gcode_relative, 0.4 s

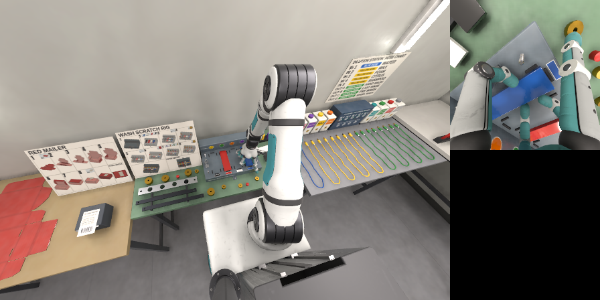R 471 -96 51, 1 2 -100, 2 100 2, 47, tips 0 -31 133, 97 -31 142, 18 26 133, -19 26 133, -110 -37 131. Base. Head -14 54. Camera 13 168 872, 56 -14 -81, -25 -97 0

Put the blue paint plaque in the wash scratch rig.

G91 G1 X0.3 Y-0.5 Z-2.9 A0.0 B0.0 C0.0 S31.5
